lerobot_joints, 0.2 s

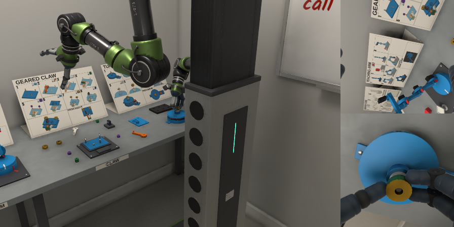R joints 16 5 63 29 -96 45, 409 -263 61, 0 0 -100, 42 -91 0, 19, tips 0 -19 129, 12 18 130, -12 18 131. L joints 19 -16 133 1 -100 -4, 464 341 382, 80 21 -56, -54 -14 -83, 126, tips 0 75 145, 12 -74 147, -12 -74 147. Torso joints 835. Base. Camera -733 751 692, 70 -59 -39, -65 -76 -1
{"right_j1.pos": 16.4, "right_j2.pos": 5.0, "right_j3.pos": 63.1, "right_j4.pos": 29.0, "right_j5.pos": -96.2, "right_j6.pos": 44.6, "right_grip.pos": 15, "right_thumb_x.pos": 0.0, "right_thumb_y.pos": -18.5, "right_thumb_z.pos": 129.1, "right_index_x.pos": 11.5, "right_index_y.pos": 17.6, "right_index_z.pos": 130.2, "right_middle_x.pos": -11.5, "right_middle_y.pos": 18.0, "right_middle_z.pos": 130.8, "left_j1.pos": 19.0, "left_j2.pos": -16.1, "left_j3.pos": 132.6, "left_j4.pos": 1.2, "left_j5.pos": -100.4, "left_j6.pos": -3.9, "left_grip.pos": 100, "left_thumb_x.pos": 0.0, "left_thumb_y.pos": 75.2, "left_thumb_z.pos": 145.4, "left_index_x.pos": 11.5, "left_index_y.pos": -74.1, "left_index_z.pos": 146.5, "left_middle_x.pos": -11.5, "left_middle_y.pos": -74.1, "left_middle_z.pos": 146.5, "t1.pos": 835.2, "forward.pos": 0.0, "left.pos": 0.0, "turn_left.pos": 0.0}

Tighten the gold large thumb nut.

{"right_j1.pos": 19.1, "right_j2.pos": 0.5, "right_j3.pos": 68.2, "right_j4.pos": 38.0, "right_j5.pos": -84.8, "right_j6.pos": 62.3, "right_grip.pos": 3, "right_thumb_x.pos": 0.0, "right_thumb_y.pos": -13.7, "right_thumb_z.pos": 127.0, "right_index_x.pos": 11.5, "right_index_y.pos": 15.2, "right_index_z.pos": 129.1, "right_middle_x.pos": -11.5, "right_middle_y.pos": 14.3, "right_middle_z.pos": 128.5, "left_j1.pos": 19.0, "left_j2.pos": -16.0, "left_j3.pos": 132.6, "left_j4.pos": 1.2, "left_j5.pos": -100.4, "left_j6.pos": -3.8, "left_grip.pos": 100, "left_thumb_x.pos": 0.0, "left_thumb_y.pos": 75.2, "left_thumb_z.pos": 145.4, "left_index_x.pos": 11.5, "left_index_y.pos": -74.1, "left_index_z.pos": 146.5, "left_middle_x.pos": -11.5, "left_middle_y.pos": -74.1, "left_middle_z.pos": 146.5, "t1.pos": 835.1, "forward.pos": -0.2, "left.pos": 0.1, "turn_left.pos": 0.0}
